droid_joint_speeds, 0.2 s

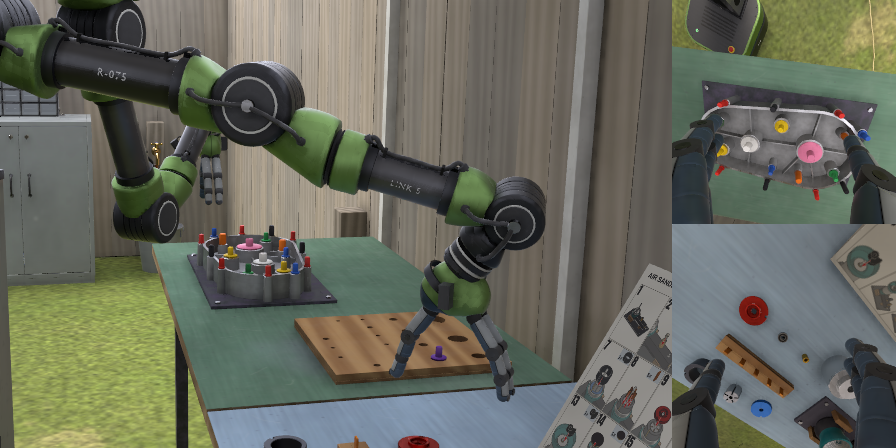R joints 3 72 3 11 -114 18, 706 -236 134, 0 -1 -100, 94 -34 0, 126, tips 0 -75 146, 12 74 147, -12 74 147. L joints 74 15 121 -22 -106 -154, 170 654 198, 2 -8 -100, -39 92 -8, 126, tips 0 75 145, 12 -74 147, -12 -74 147. Torso joints 655. Base. Camera 668 -1392 567, -10 97 -20, 99 11 3

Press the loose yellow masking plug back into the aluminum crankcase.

[0.00, 0.00, 0.00, 0.00, 0.00, 0.00, 0.00, 0.000, 0.000, 0.000, 0.000, 0.000, 0.000, 0.000, 0.000, 0.000, 0.02, -0.10, 0.14, 0.04, -0.01, -0.07, 0.00, 0.000, 0.000, 0.000, 0.000, 0.000, 0.000, 0.000, 0.000, 0.000, 0.000, 0.000, 0.000, 0.00]
